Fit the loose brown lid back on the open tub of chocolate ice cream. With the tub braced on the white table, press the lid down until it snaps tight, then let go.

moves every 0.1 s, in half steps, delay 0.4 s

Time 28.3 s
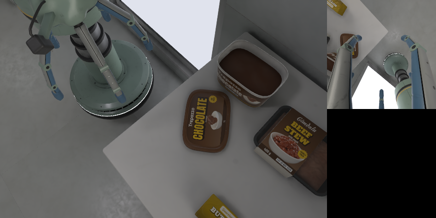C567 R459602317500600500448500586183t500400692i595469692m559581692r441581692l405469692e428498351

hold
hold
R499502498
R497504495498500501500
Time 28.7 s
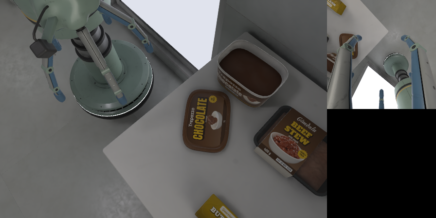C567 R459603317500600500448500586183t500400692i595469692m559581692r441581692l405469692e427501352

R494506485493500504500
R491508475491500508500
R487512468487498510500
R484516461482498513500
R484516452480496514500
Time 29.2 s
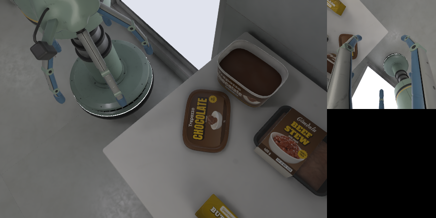C567 R458604316500600499448501586183t500400692i595469692m559581692r441581692l405469692e428502352

R489518444477494513500
R490522439474490515500
R493524439472486516500
R506526437471482514500
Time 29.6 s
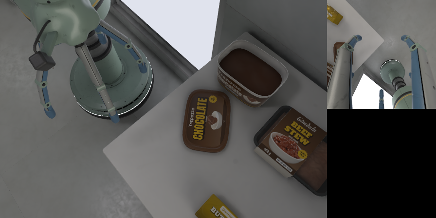C567 R454607308491599488447505585183t500400692i595469692m559581692r441581692l405469692e431503351

R515532441472478511500
R536538442473470509500
R560540443474458503500
R587534446476448498500
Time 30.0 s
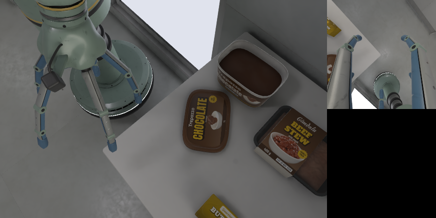C567 R452611293482594470439514578183t500400692i595469692m559581692r441581692l405469692e438506349

R613522456479440491500
R633510470482434489500
R644502487486428487500
R647504511490424487500
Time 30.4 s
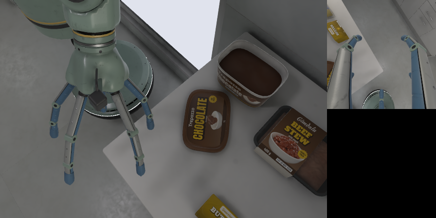C567 R463618279487585449421522557183t500400691i595469692m559581692r441581692l405469692e446514348

R646512541494420490500
R638520573499416489500
R625528602504416491500
R604534618508416493500
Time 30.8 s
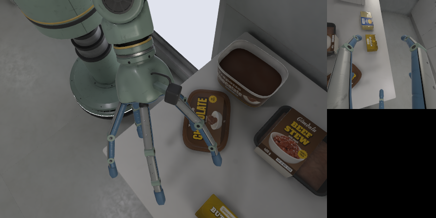C567 R493621274519578441406531511183t500400691i595469692m559581691r441581692l405469692e453520346

R583528618509418495500e515528487
R564510588505426497500e517524486
R546494545498438501500e522516485
R530488513494450506500e525512488
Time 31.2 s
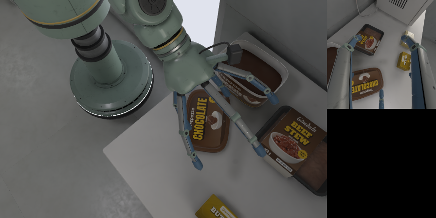C567 R524626293552577463417535457183t500400691i595469692m559581691r441581692l405469692e458524345

R519484501493458508500
R506492503494462513500
R495500503494464517500
R487500501493468520500e528510500
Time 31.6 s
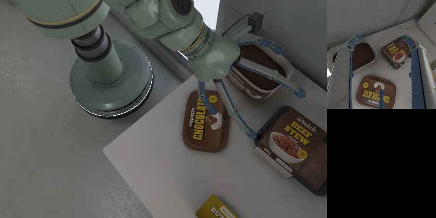C567 R537628310561579493447534422183t500400691i595469692m559581691r441581692l405469692e464528343

R478504498495472524500
R471506498494478526500
R467504494494482526500
R466498489493484527500
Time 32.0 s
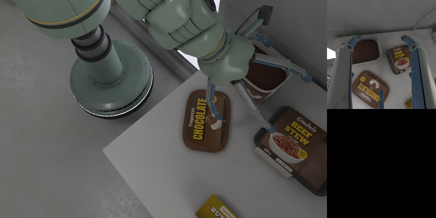C567 R537627312551586505468525409183t500400691i595469692m559581691r441581692l405469692e469529341

R464500486493488527500
R464498486493492525500
R467494487495494524500
R471492486494496522500
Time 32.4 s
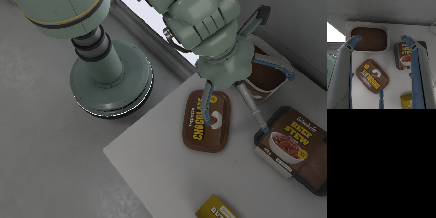C567 R530628311533594508480516403183t500400691i595469692m559581691r441581692l405469692e475530341

R474492487493498520500
R476492491494498517500
R482492489496500514500
R484494493497500511500
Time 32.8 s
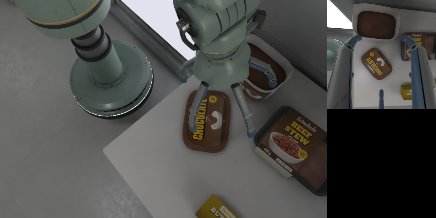C567 R521627307515599505483508402183t500400691i595469692m559581691r441581692l405469692e479532342

R487496494496500509500
R494494497
R496498498499500503500
hold
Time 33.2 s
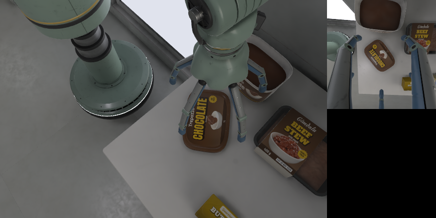C567 R516626305503600502484502401183t500400691i595469692m559581691r441581692l405469692e482533343

hold
hold
R499512503498500501500
R501528502
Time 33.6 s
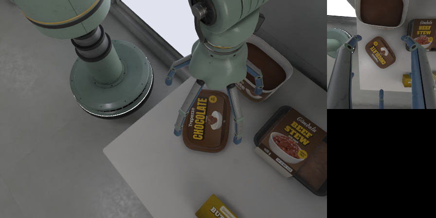C567 R514625304500600500484500401183t500400691i595469692m559581691r441581692l405469692e483533344

R502544503
R504558502
R504570502
R503578501
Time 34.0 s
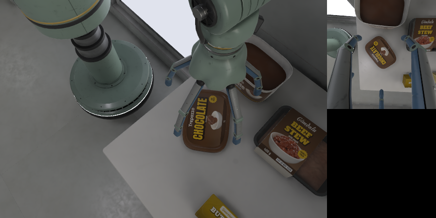C567 R514627304499600500484500401183t500400691i595469692m559581691r441581692l405469692e484534344

R500576500
R498568501
R498558501
R502542499
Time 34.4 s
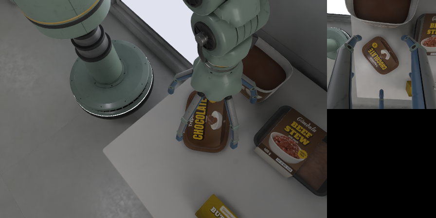C567 R514640305499600500484500401183t500400691i595469692m559581691r441581692l405469692e485543344

R500530500
R500522500
R500510500
R500504500499500498500
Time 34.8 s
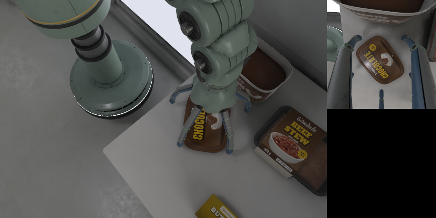C567 R514654305499600500484500401183t500400691i595469692m559581691r441581692l405469692e485556344

hold
hold
Rt500503500i497501500m498498500r502498500l503501500
Rt500508500i492503500m495493500r505493500l508503500
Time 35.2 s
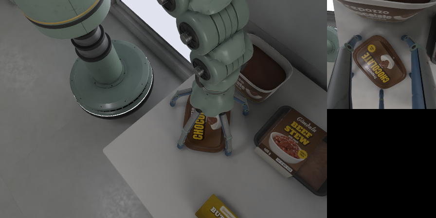C567 R514658305499600500484499401183t500400691i595469691m559581691r441581692l405469692e485560344

Rt500512500i489504500m493491500r507491500l511504500
Rt500510500i489503500m493491500r507491500l511504500
Rt500497500i489503500m501501500r499501500l511504500
Ri489503500l511504500
Ri490503500l511504500
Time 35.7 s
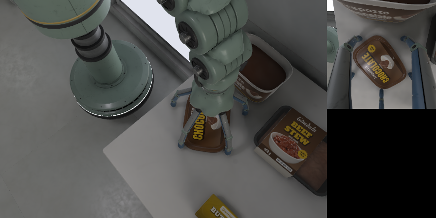C567 R514658305500600499484499401180t500404692i591470692m556578692r444577692l409470692e485559344

R500498500i489503500l511504500
R500486500t500509502i495501501m495493502r505493502l505502501
R500472500t500519503i485505501m486481504r514481504l515505501
R498456501t500528503i474508500m479471504r522470504l526509500
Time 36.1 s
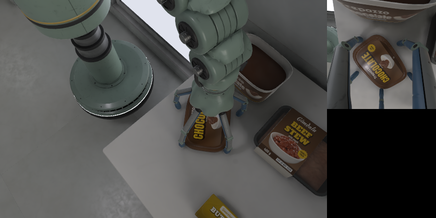C567 R514658305500600499484499401177t500404691i576475692m555576691r445576691l423475691e485559344

R497440502t500525500i471510497m480472501r520472501l530510497
R500420500t500521499i476508496m484478498r516478498l524508496
R505412504501496502500t500487497i521493500m511514496r489515496l479493500e500426500
R527420524501482502500t500486498m512517497r488517497e509434511
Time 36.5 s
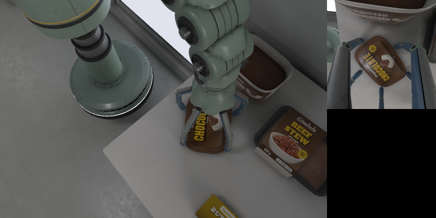C567 R515655305500600499484499401158t500413693i565479693m550568693r450568693l435479692e485556344

R548438544501464502500t500494498m508512498r492512498
R564464560501452502500t500508499
R570484566501446502500t500506500
R573498567500444500500
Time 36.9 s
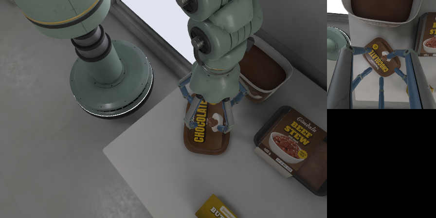C567 R515639305501600499485499401101t500437693i539487691m531543694r469543694l461487690e485540345

R573500567500446500500
R564504560502452499500
R555510552502458499500
R545512539501466497500
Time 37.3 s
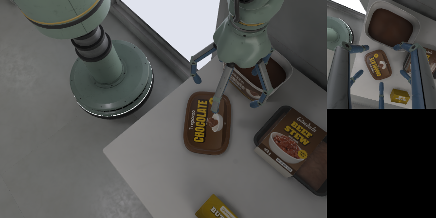C567 R527630317500600498518498402123t500432691i564479692m540555692r460555692l436479691e491534352

R529522532500476500500
R519520517500486500500
R507518505
hold
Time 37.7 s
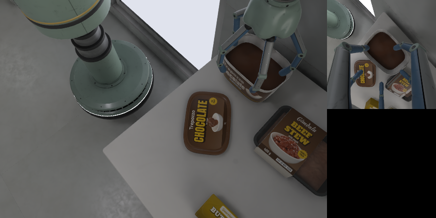C567 R542630330501600499552498415123t500432692i564479692m540555692r460555692l436479691e499539360

R500504500
hold
hold
R496488498t500497500i504499500m502503500r498503500l496499500
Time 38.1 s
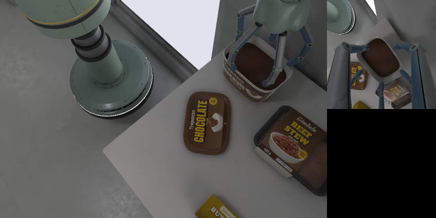C567 R546634334501600499562499422123t500432692i564479692m540555692r460555692l436479691e502547362

R491480492500506500500t500491500i509497500m505507500r495507500l491497500
R476482474500520500500t500486500i513496500m508511500r492511500l487496500
R460492458500532500500t500483500i515495500m510513500r490513500l485495500
R445496444500542500500t500486500i516495500m510514500r490514500l484495500
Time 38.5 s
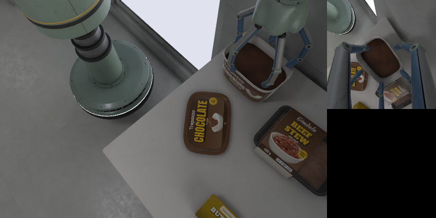C567 R546635334501600499562499422123t500432692i564479692m540555692r460555692l436479691e502547362

R437496437501548502500t500487501i516495500m510514500r490514500l484495500
R434502432501550502500t500491501i512496500m507510500r493510500l488496500e460494454
R434500432500550500500t500494500e459492457
R431502431500550500500t500495499r499501500e461502460
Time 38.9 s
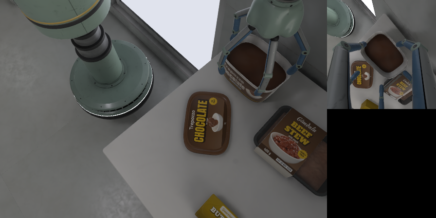C567 R541632329501600499551499414152t500417692i578475692m548566692r452566692l422475692e499540359

R437510437500548500500t500497499
R447540447500538500500
R465568467498526501500
R484584484498514501500
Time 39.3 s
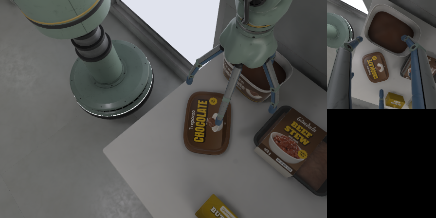C567 R526632315500600500516500401183t500403692i596469692m559581692r441581692l405469692e491537350

R496578493
R501568497e497554495
R500556500e495532491
R500538500e496518493
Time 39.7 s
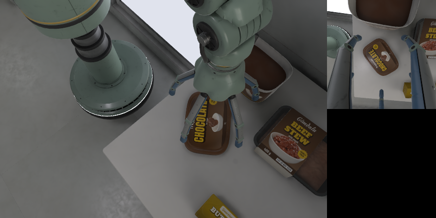C567 R515640304500600500487500401183t500400691i596469692m559581692r441581692l405469692e485546343

R501522502e499514498
R500512500e499506498
Re498500497
hold
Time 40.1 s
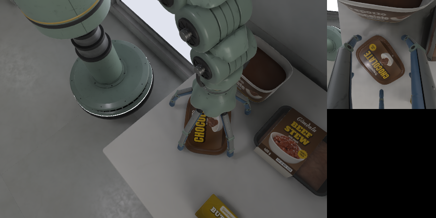C567 R514655303499600500485500401183t500400691i596469692m559581692r441581692l405469692e484559342

hold
Rt500503500i497501500m498498500r502498500l503501500
Rt500509500i492503500m495493500r505493500l508503500
Rt500512500i489503500m493491500r507491500l511504500
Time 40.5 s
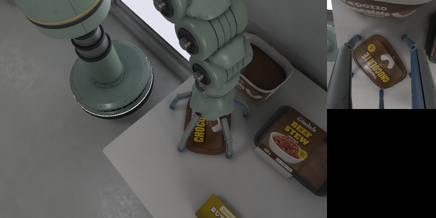C567 R514658303500600500485500401183t500399691i596469692m559581692r441581692l405469692e484561342

Rt500510500i490503499m494492499r506492499l511503500
Rt500496501i490503500m501502500r499502500l510503500
Rt500496501i490503500l510503500
Ri489504500l510503500
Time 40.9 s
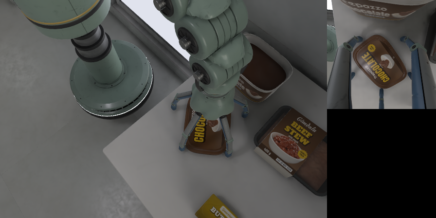C567 R514658303500600500485500401176t500406691i589471692m555576692r445576692l411471692e484561342

Ri490503500l511503500
Rt500502500i498501500l503501500
Rt500511502i494502501m493491503r507491503l507502501
Rt500518502i485505501m487482504r513482504l515505501
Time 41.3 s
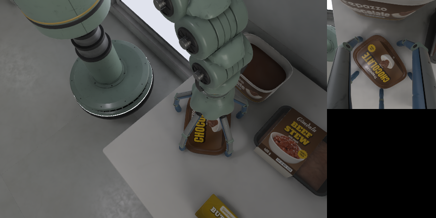C567 R514658303500600500485500401179t500404692i576475692m556577691r444577691l424475692e484561342

Rt500521502i477507500m483477504r517477504l523508500
Ri484505500m483477504l517506500
R500500500t500519503i486505500r517477504l515505500
R500492500m484479504r516478504
